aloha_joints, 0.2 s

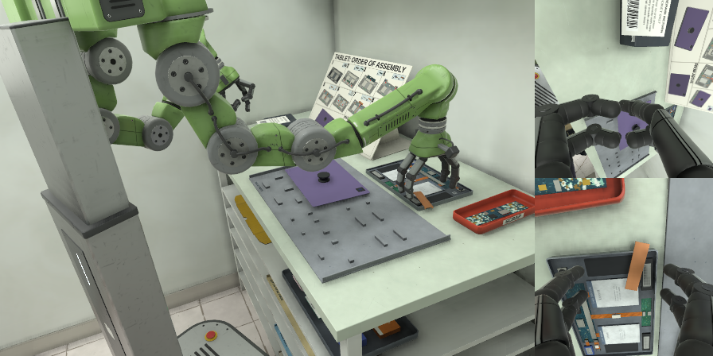R joints 30 19 46 45 123 145 -59, 532 -460 39, 0 1 -100, -88 48 0, 100, tips 18 -58 147, 18 58 147, -18 58 147, -18 -59 147. L joints 4 -27 79 88 131 163 -94, 470 131 179, 35 -34 -87, 75 -45 48, 0, tips 0 0 147, 18 -11 108, -18 -11 108, -18 11 109. Torso joints 665. Base. Camera -306 -848 540, 58 68 -45, 72 -68 -12
[0.068, -0.465, 1.380, 1.538, 2.287, 2.847, -1.646, 0.00, 0.000, 0.000, 0.147, 0.018, -0.011, 0.108, -0.018, -0.011, 0.108, -0.018, 0.011, 0.109, 0.530, 0.337, 0.809, 0.794, 2.144, 2.527, -1.035, 0.80, 0.018, -0.058, 0.147, 0.018, 0.058, 0.147, -0.018, 0.058, 0.147, -0.018, -0.059, 0.147, 0.665, 0.000, 0.000, 0.000]

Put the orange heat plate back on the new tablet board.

[0.068, -0.465, 1.379, 1.538, 2.287, 2.847, -1.646, 0.00, 0.000, 0.000, 0.147, 0.018, -0.012, 0.108, -0.018, -0.011, 0.108, -0.018, 0.011, 0.109, 0.530, 0.316, 0.821, 0.811, 2.129, 2.547, -0.997, 0.69, 0.018, -0.054, 0.147, 0.018, 0.047, 0.147, -0.018, 0.047, 0.147, -0.018, -0.048, 0.147, 0.665, 0.000, 0.000, 0.000]
